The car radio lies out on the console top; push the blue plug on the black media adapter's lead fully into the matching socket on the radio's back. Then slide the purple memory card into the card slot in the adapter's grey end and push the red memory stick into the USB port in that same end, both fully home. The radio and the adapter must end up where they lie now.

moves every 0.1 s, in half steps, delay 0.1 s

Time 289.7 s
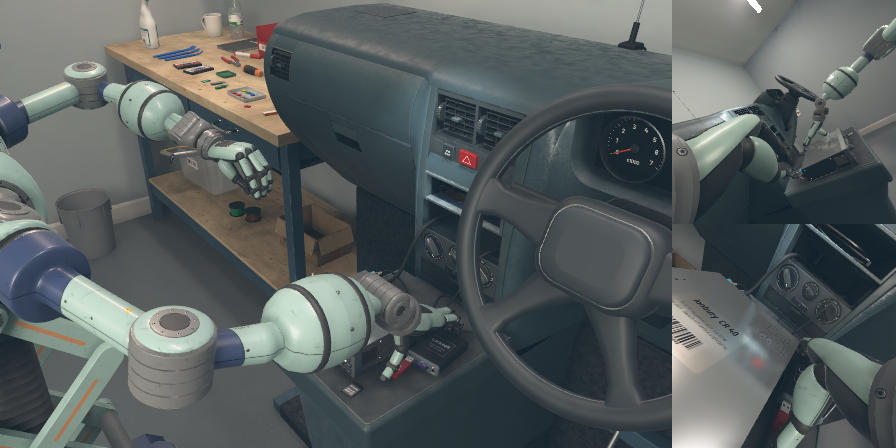C529 R531677453503600503569495572096t515463606i521630607m504630608r488631604e448614381 L456634525550579464435561545000t514455623i522448626m504450625r488449622e348597597

hold
hold
Rt495502502i502499502m500499502r497499502
hold
R497498497i502496503m499497502
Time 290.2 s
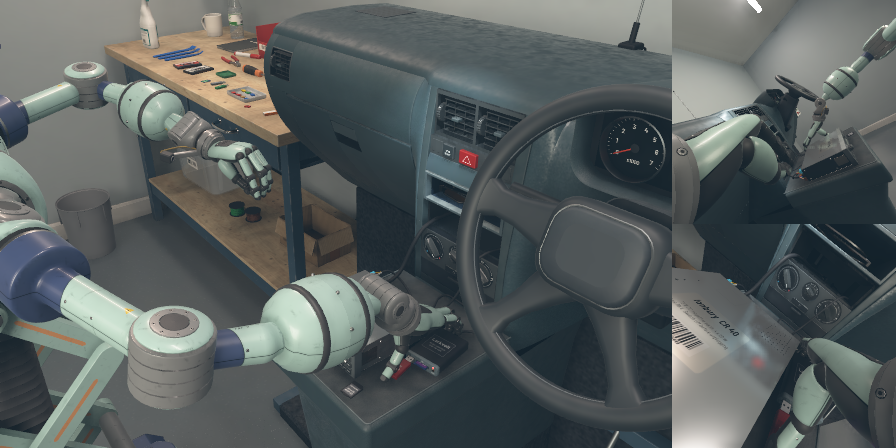C529 R530676453504600503569495572096t513464607i522630608m504630609r486631605e448614381 L456633525550579464435561545000t514455623i522448626m504450625r488449622e348597597

Rt497505505i503496503m499496502r498499502
Rt498509506
Rt497507505m500497502
Rt496509506r499501500
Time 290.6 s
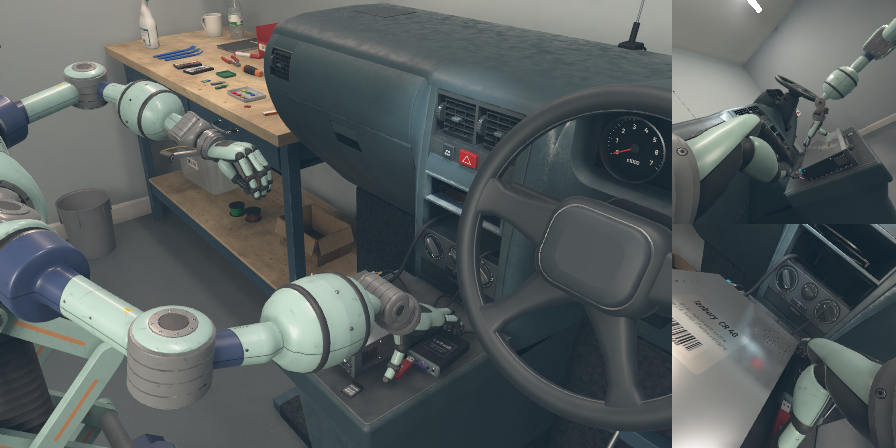C529 R530676453503600503569495572096t511467609i524627610m503627611r484631606e448614381 L456633525550579464435561545000t514455623i522448626m504450625r488449622e348597597

Rt498509506m501497502
Rt499508505
Ri500499500r499502499
Rm500497501
hold
Rr500502499
R496500501503502497500r500502499
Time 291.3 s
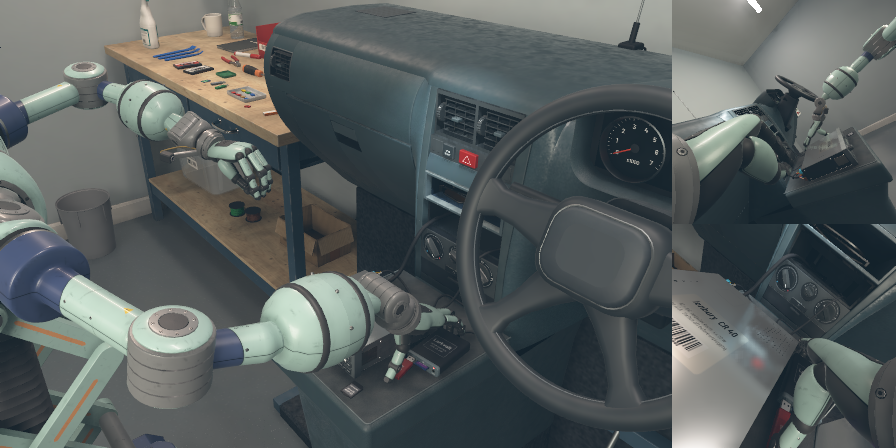C529 R530676452503600503569496572096t510468610i525627610m503627611r483634605e448614381 L456633525550579464435561545000t514455623i522448626m504450625r488449622e348597597

R494496503506504495500i501500500r500502499
R494494503507504493500t501507505r500502499
R494492503507504493500t503506505r500502498
Rt505506504i500498501m500497501r500502498
